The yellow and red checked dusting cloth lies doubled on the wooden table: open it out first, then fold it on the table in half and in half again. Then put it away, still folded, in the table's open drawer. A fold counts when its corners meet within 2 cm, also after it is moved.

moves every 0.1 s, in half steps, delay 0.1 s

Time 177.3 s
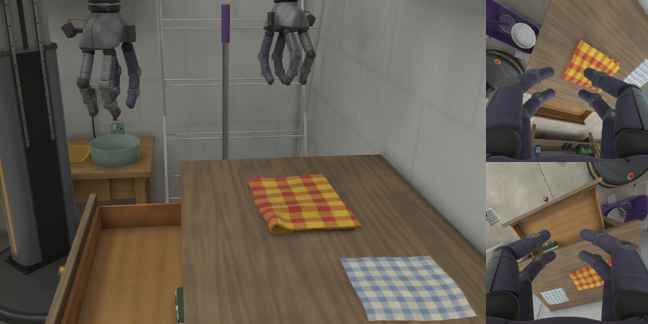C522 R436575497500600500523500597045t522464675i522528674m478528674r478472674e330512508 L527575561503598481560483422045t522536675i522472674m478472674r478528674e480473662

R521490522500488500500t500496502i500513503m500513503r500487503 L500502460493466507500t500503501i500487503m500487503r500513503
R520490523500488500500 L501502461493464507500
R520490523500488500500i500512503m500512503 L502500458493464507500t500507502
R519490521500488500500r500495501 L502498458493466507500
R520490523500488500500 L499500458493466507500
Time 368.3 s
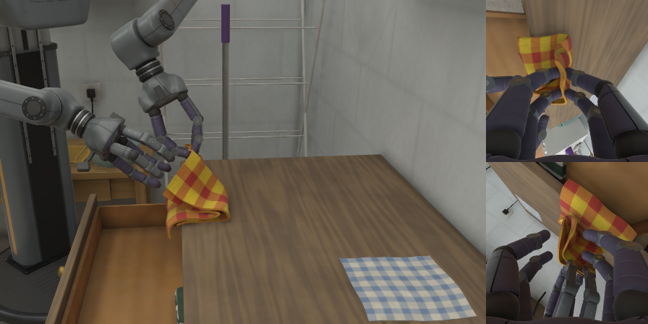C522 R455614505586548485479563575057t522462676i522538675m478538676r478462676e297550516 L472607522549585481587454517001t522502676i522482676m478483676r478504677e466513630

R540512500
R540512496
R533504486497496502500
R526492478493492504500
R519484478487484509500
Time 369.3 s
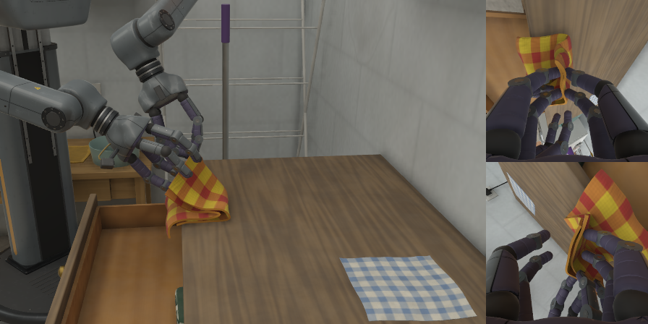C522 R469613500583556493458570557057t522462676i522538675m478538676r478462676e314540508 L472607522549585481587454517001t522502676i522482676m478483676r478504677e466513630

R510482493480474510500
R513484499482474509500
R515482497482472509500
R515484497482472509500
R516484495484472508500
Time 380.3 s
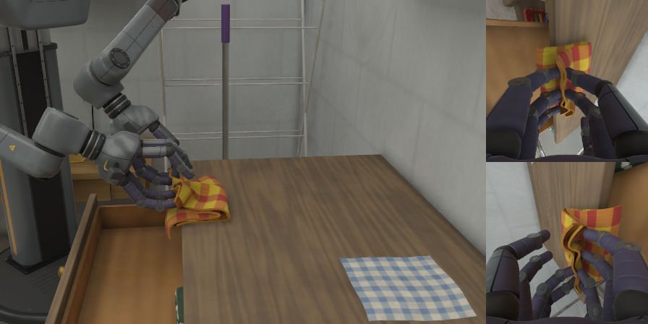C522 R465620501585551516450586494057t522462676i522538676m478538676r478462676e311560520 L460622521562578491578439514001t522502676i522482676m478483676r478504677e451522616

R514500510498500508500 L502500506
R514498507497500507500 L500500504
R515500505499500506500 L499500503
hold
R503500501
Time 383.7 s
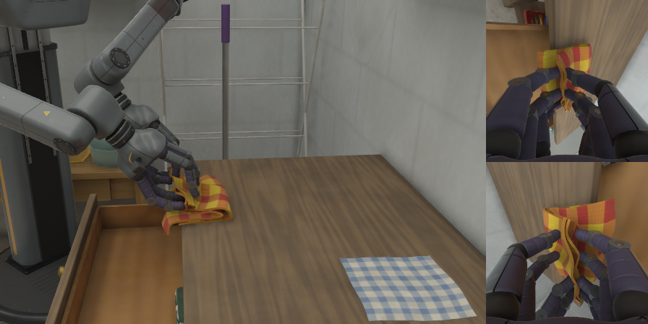C522 R469626503566574514427567492022t522482676i522523676m478523676r478477676e325549512 L460622522562578491578439514001t522502676i522482676m478483676r478504677e452522616

R496504500t500506500i500495500m500495500r500505500
R497504499t500506500i500494500m500495500r500505500
R497504499t500506500i500494500m500494500r500505500
R494502499t500507499i500494500m500494500r500505500
R494502499t500508499i500493500m500494500r500505500
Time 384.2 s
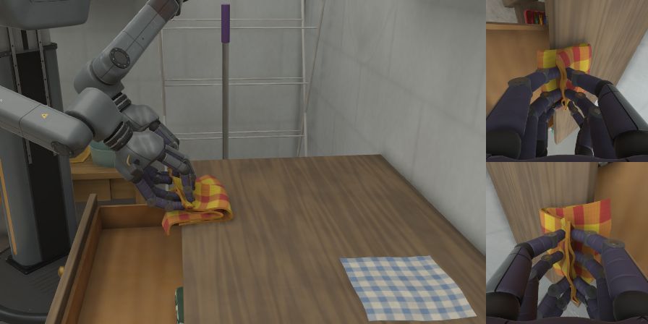C522 R468628503566574514427567492007t522490677i522516677m478516676r478484676e324549512 L460622522562578491578439514001t522502676i522482676m478483676r478504677e452522616

Rt500503499i500492499m500494500r500505500
Rt500503498i500497498m500494499r500506499
Rm500493499r500507499
Rm500492499r500507499
Rt500505498i500496498m500496498r500504498
Rt500517492i500477490m500478488r500522489
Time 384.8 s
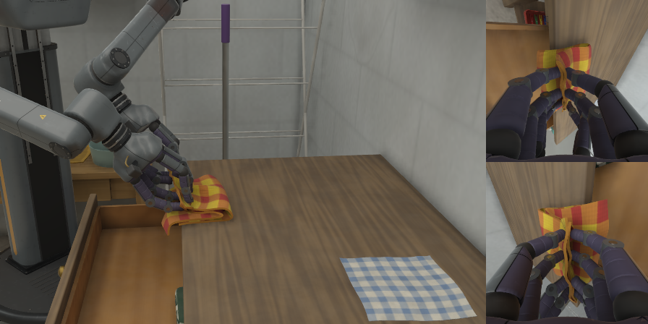C522 R467628503566574514427567492006t522490677i522515677m478512678r478487678e324549512 L460622522562578491578439514001t522502676i522482676m478483676r478504677e452522616

Rt500529484i500461478m500461475r500539476
Rt500536477i500450467m500451465r500549465
Rr500548466
hold
R500498500 L501496502
R500482500503500501500 L509486503499500503500
R502462499504500500500 L519472504498500508500
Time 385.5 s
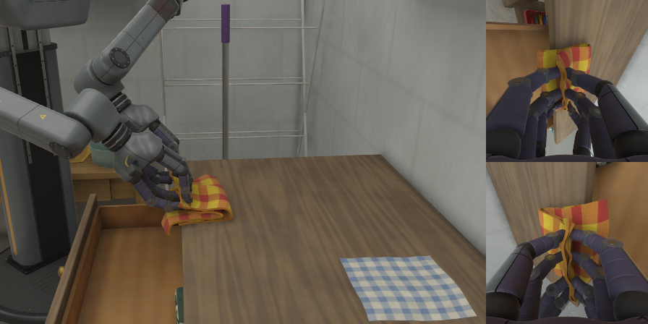C522 R467628503566574514427567492002t522492676i522514676m478511676r478490676e324549512 L460622522562578491578439514001t522502676i522482676m478483676r478504677e452521616

R505444497505500497500 L526460507498502511500e533470526
R505436497507500496500 L530452509499502513500
R507432496 L532446508500500512500
R511430495503500501500 L530444509499500510500
R518428495 L529444508501500509500
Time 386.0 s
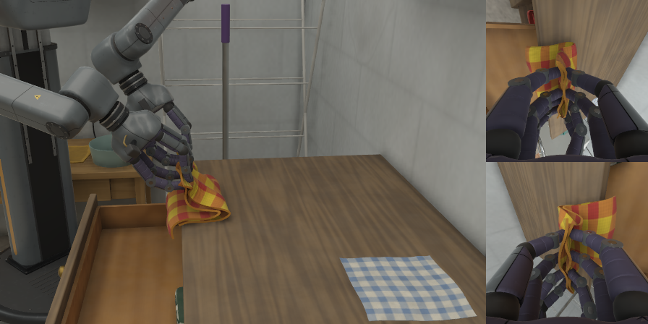C522 R469614502568572517428569495002t522493676i522514676m478511676r478490676e322545509 L467610523554583489584447515001t522502676i522482676m478483676r478504677e461514624

R521430496501500502500 L532444508501500509500
R525430498499500503500 L529442508501500509500
R525430498499500503500 L527440509501500509500
R523428499 L523440509502498506500
R521428499500500504500 L520438506502498506500
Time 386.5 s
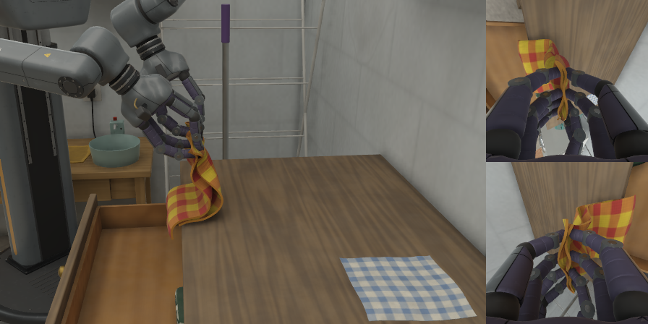C522 R475596502566573517427568495002t522493676i522514676m478511676r478490676e326539507 L473593524547587487588455514001t522502676i522482676m478483676r478504677e467507632

R517426496 L518438505502500506500
R512426497 L516436506502500506500
R511426498501498502500 L513438506503500508500
R509430496500498504500 L512440504502500506500
R507440496 L510450505500500504500
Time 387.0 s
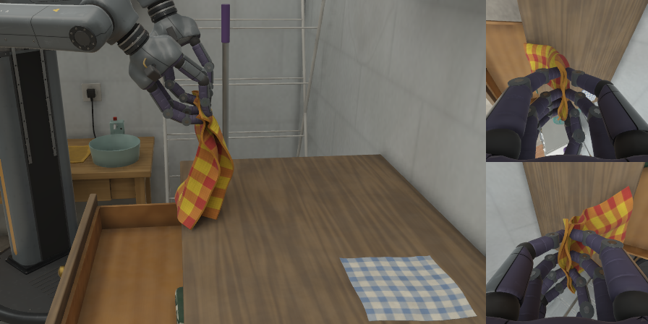C522 R479577503564575517425566495002t522493676i522514676m478511676r478490676e331532505 L477575525541590487591461514001t522502676i522482676m478483676r478504677e470500637

R505452497 L508462505502498503500
R502472496 L505480504
hold
R498496494 L499506503503500501500
hold
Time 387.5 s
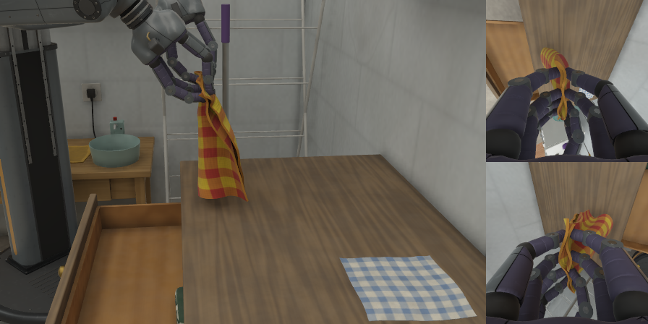C522 R480568503563576517424564494002t522493676i522514676m478511676r478490676e334529504 L479566525539591486592463514001t522502676i522482676m478483676r478504677e471497638

hold
hold
hold
L502506503
hold
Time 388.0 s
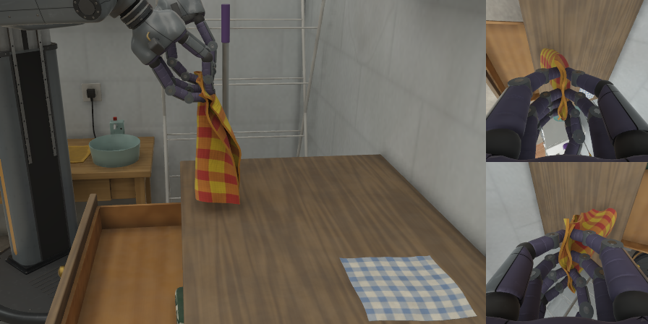C522 R480567503563576517424564494002t522493676i522514676m478511676r478490676e334529504 L478566525539591486592463514001t522502676i522482676m478483676r478504677e471497638

hold
hold
hold
hold
hold
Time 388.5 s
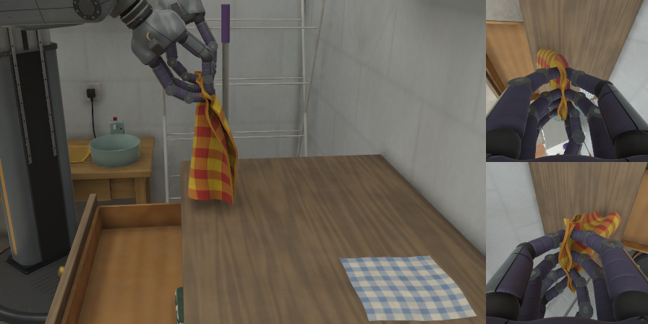C522 R480568503563576517424564494002t522493676i522514676m478511676r478490676e334529504 L479566525539591486592463514001t522502676i522482676m478483676r478504677e471497638

hold
hold
hold
hold
hold
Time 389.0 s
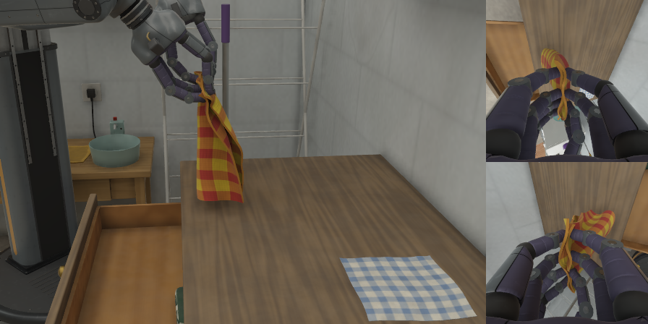C522 R480568503563576517424564494002t522493676i522514676m478511676r478490676e334529504 L479566525539591486592463514001t522502676i522482676m478483676r478504677e471497638

hold
hold
hold
hold
hold
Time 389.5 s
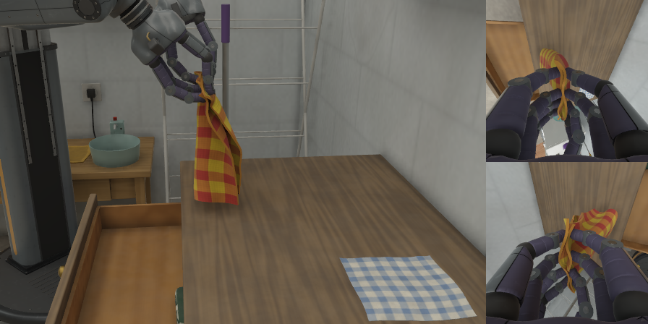C522 R480568503563576517424564494002t522493676i522514676m478511676r478490676e334529504 L479566525539591486592463514001t522502676i522482676m478483676r478504677e471497638

hold
hold
hold
hold
hold
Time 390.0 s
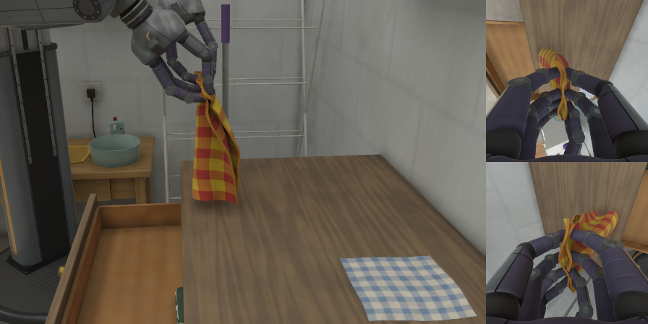C522 R480568503563576517424564494002t522493676i522514676m478511676r478490676e334529504 L479566525539591486592463514001t522502676i522482676m478483676r478504677e471497638

hold
hold
hold
hold
hold
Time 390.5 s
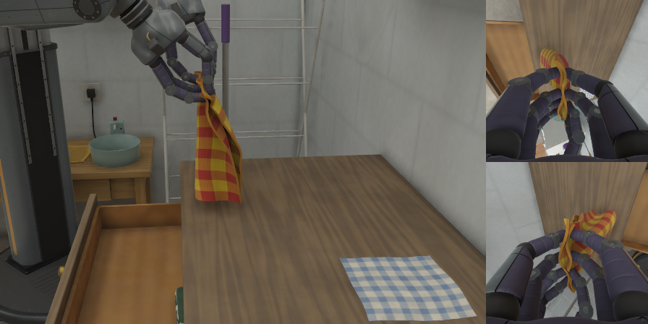C522 R480568503563576517424564494002t522493676i522514676m478511676r478490676e334529504 L479566525539591486592463514001t522502676i522482676m478483676r478504677e471497638

hold
hold
hold
hold
hold
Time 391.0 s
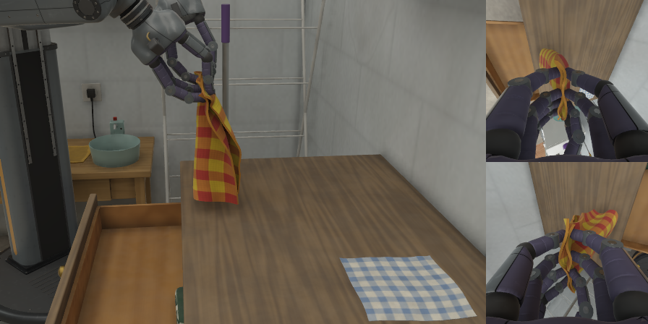C522 R480568503563576517424564494002t522493676i522514676m478511676r478490676e334529504 L479566525539591486592463514001t522502676i522482676m478483676r478504677e471497638

hold
hold
hold
hold
hold
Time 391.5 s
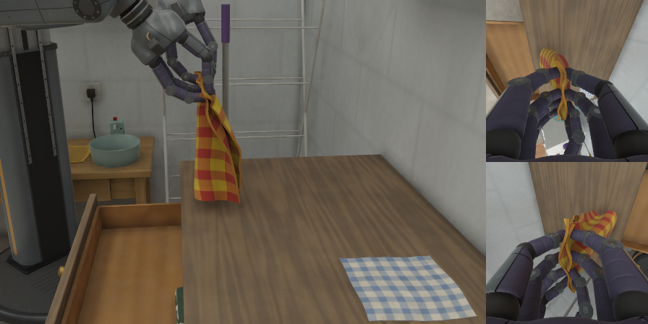C522 R480568503563576517424564494002t522493676i522514676m478511676r478490676e334529504 L479566525539591486592463514001t522502676i522482676m478483676r478504677e471497638

hold
hold
hold
hold
hold
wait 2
